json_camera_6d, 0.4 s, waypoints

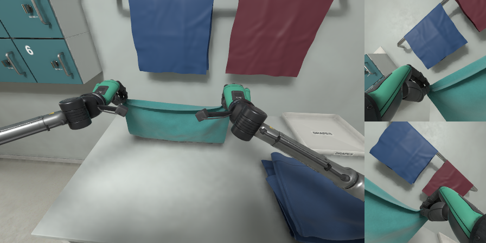R 152 -63 560, 7 19 98, 7 -98 18, 0, tips 14 42 125, 21 52 126, 3 51 126, -13 47 122, -27 49 109. L -219 -84 594, 8 20 98, -7 98 -19, 0, tips 16 -46 122, 20 -58 126, 4 -51 124, -12 -48 122, -28 -50 110. Base. Head 6 31. Camera 531, -1 -79 -61
{"right": {"position": [0.152, -0.063, 0.560], "rotation": [-0.995, -0.053, 0.086, 0.068, -0.981, 0.183], "gripper": 0.000, "thumb": [0.014, 0.042, 0.125], "index": [0.021, 0.052, 0.126], "middle": [0.003, 0.051, 0.126], "ring": [-0.013, 0.047, 0.122], "little": [-0.027, 0.049, 0.109]}, "left": {"position": [-0.219, -0.084, 0.594], "rotation": [0.994, 0.052, -0.091, -0.069, 0.979, -0.190], "gripper": 0.000, "thumb": [0.016, -0.046, 0.122], "index": [0.020, -0.058, 0.126], "middle": [0.004, -0.051, 0.124], "ring": [-0.012, -0.048, 0.122], "little": [-0.028, -0.050, 0.110]}, "base": [0.000, 0.000, 0.000], "head": [0.100, 0.549]}

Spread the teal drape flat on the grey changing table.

{"right": {"position": [0.149, -0.011, 0.552], "rotation": [-0.995, -0.052, 0.085, 0.067, -0.981, 0.181], "gripper": 0.000, "thumb": [0.018, 0.074, 0.109], "index": [0.019, 0.032, 0.117], "middle": [0.005, 0.041, 0.120], "ring": [-0.013, 0.048, 0.122], "little": [-0.027, 0.049, 0.109]}, "left": {"position": [-0.222, -0.031, 0.584], "rotation": [0.994, 0.057, -0.098, -0.075, 0.978, -0.194], "gripper": 0.000, "thumb": [0.018, -0.066, 0.112], "index": [0.020, -0.039, 0.118], "middle": [0.005, -0.045, 0.121], "ring": [-0.012, -0.048, 0.122], "little": [-0.028, -0.052, 0.110]}, "base": [0.000, 0.000, 0.000], "head": [0.099, 0.550]}
